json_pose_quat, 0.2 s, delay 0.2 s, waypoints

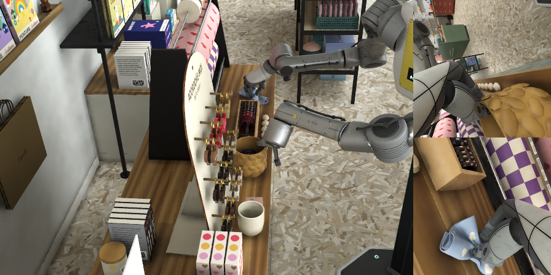R 124 -783 16, -13 -35 -93, 93 -37 1, 1, tips 16 32 134, 19 51 134, 7 48 68, -11 45 61. L 405 -417 94, 12 -81 -58, 98 2 17, 0, tips 17 -39 134, 18 -55 135, 7 -49 68, -12 -47 60. Camera 1416 676 1140, -48 -67 -56, -79 61 -6
{"right": {"position": [0.124, -0.783, 0.016], "rotation": [0.114, 0.813, 0.550, -0.154], "gripper": 0.001, "thumb": [0.016, 0.032, 0.134], "index": [0.019, 0.051, 0.134], "middle": [0.007, 0.048, 0.068], "ring": [-0.011, 0.045, 0.061]}, "left": {"position": [0.405, -0.417, 0.094], "rotation": [0.377, 0.650, 0.605, -0.262], "gripper": 0.000, "thumb": [0.017, -0.039, 0.134], "index": [0.018, -0.055, 0.135], "middle": [0.007, -0.049, 0.068], "ring": [-0.012, -0.047, 0.060]}}

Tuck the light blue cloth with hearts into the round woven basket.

{"right": {"position": [0.125, -0.783, 0.040], "rotation": [0.114, 0.814, 0.550, -0.151], "gripper": 0.000, "thumb": [0.021, 0.074, 0.116], "index": [0.027, 0.015, 0.111], "ring": [-0.011, 0.046, 0.061]}, "left": {"position": [0.406, -0.418, 0.093], "rotation": [0.377, 0.650, 0.606, -0.260], "gripper": 0.001, "thumb": [0.018, -0.052, 0.130], "index": [0.020, -0.045, 0.131], "middle": [0.007, -0.048, 0.068]}}
